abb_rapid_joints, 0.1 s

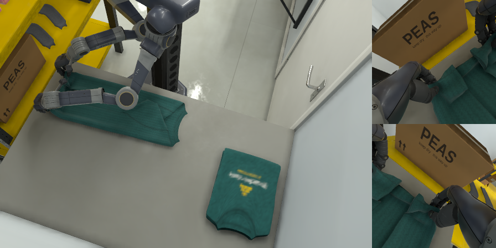R joints -93 55 95 105 -75 -64 45, 434 -106 47, 7 8 -99, 62 -78 -2, 2, tips 16 42 122, 22 59 125, 4 58 125, -12 53 122, -28 54 109. L joints 13 63 -67 53 80 -62 -36, 588 -6 47, -10 -3 -99, -41 91 2, 1, tips 15 -43 122, 18 -59 125, 3 -58 126, -12 -53 122, -28 -54 109. Torso joints 568. Base. Camera 621 871 1409, -31 -26 -91, -74 67 6
T_ROB_R: MoveAbsJ [-93.0,54.6,94.5,105.3,-74.5,-64.4,45.3], vmax, fine, tool0;
T_ROB_R: g_MoveTo 1.8;
T_ROB_R: Set_thumb [16.4,41.6,122.3];
T_ROB_R: Set_index [22.0,58.6,125.5];
T_ROB_R: Set_middle [4.2,58.3,125.0];
T_ROB_R: Set_ring [-12.4,52.9,121.6];
T_ROB_R: Set_little [-27.5,54.3,109.3];
T_ROB_L: MoveAbsJ [13.5,62.9,-67.4,52.8,80.3,-62.4,-36.0], vmax, fine, tool0;
T_ROB_L: g_MoveTo 0.6;
T_ROB_L: Set_thumb [15.2,-42.9,121.8];
T_ROB_L: Set_index [18.3,-58.7,125.4];
T_ROB_L: Set_middle [3.4,-58.2,125.5];
T_ROB_L: Set_ring [-12.2,-53.0,121.7];
T_ROB_L: Set_little [-28.1,-53.7,109.0];
Set_torso [568.1];
Set_base [0.0,0.0,0.0];

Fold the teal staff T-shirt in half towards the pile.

T_ROB_R: MoveAbsJ [-93.6,57.0,91.0,107.4,-78.0,-67.3,44.4], vmax, fine, tool0;
T_ROB_R: g_MoveTo 0.0;
T_ROB_R: Set_thumb [16.8,52.8,118.2];
T_ROB_R: Set_index [20.2,48.8,122.3];
T_ROB_R: Set_middle [3.9,52.7,123.0];
T_ROB_R: Set_ring [-12.4,52.3,121.5];
T_ROB_R: Set_little [-27.4,54.3,109.3];
T_ROB_L: MoveAbsJ [15.6,64.6,-66.9,56.6,80.9,-65.1,-34.3], vmax, fine, tool0;
T_ROB_L: g_MoveTo 0.0;
T_ROB_L: Set_thumb [18.5,-64.4,111.4];
T_ROB_L: Set_index [19.7,-41.7,118.4];
T_ROB_L: Set_middle [4.4,-49.3,121.1];
T_ROB_L: Set_ring [-12.2,-51.8,121.6];
T_ROB_L: Set_little [-27.9,-54.5,109.0];
Set_base [0.0,0.1,0.0];
